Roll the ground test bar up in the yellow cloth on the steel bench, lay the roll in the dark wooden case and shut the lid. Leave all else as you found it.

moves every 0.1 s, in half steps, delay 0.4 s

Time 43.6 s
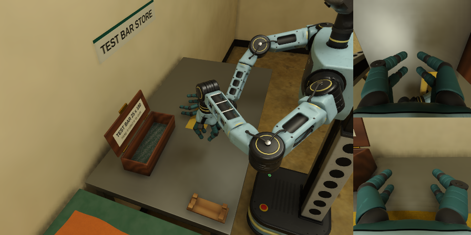C541 R499702508410518539539498592079t519452631i519548631m481549631r481451631e587638525 L522687436501600498409502541018t519517631i519483631m481483631r481517631e555641369

R575516469
R543528484
R520526493
hold
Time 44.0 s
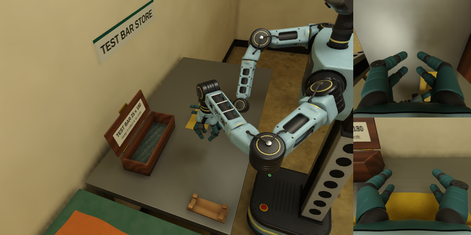C541 R513697501409517538538498592079t519452631i519548631m481548631r481452631e587631525 L522687436501600498409502541018t519517631i519483631m481483631r481517631e555642369

hold
hold
hold
R506486500
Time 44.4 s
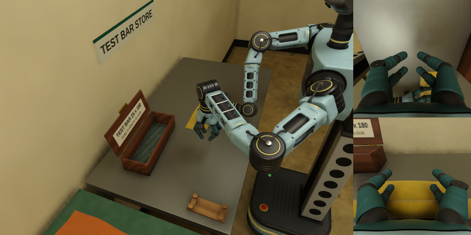C541 R520701498409517539539498592079t519452631i519548631m481548631r481452631e587634523 L522687436501600498409502541018t519517631i519483631m481483631r481517631e555642369

R512472500
R524476493m500500501
R536492489
R534512491
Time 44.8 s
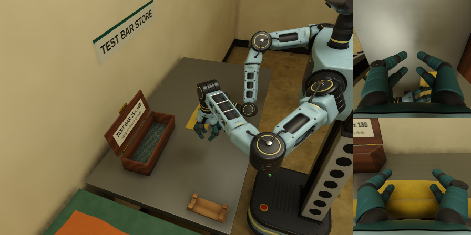C541 R520701498409517539539498592079t519452631i519548631m481548631r481452631e587634523 L522687436501600498409502541018t519517631i519483631m481483631r481517631e555642369

R524522495
R512520500m500500499
hold
hold
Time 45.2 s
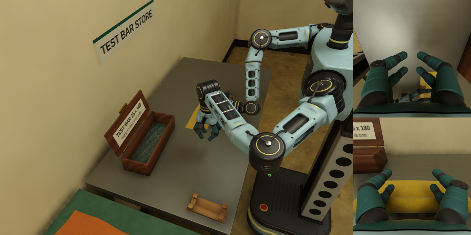C541 R524698497409517539539498592079t519452631i519548631m481548632r481452631e587631524 L522687436501600498409502541018t519517631i519483631m481483631r481517631e555642369

hold
hold
R490510506r500501500 Lt500513500i500487500m500487500r500513500
R476510513 Lt500518500i500482500m500482500r500518500
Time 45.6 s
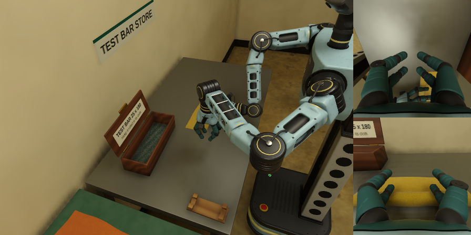C541 R525700496409517539539498592079t519452631i519548631m481548631r481451631e587633523 L522687436501600498409502541018t519517631i519483631m481483631r481517631e555642369

R449512524 Lt500515500i500484500
R425514535 Li500491500m500491500
R406516542m500500501
R396516546
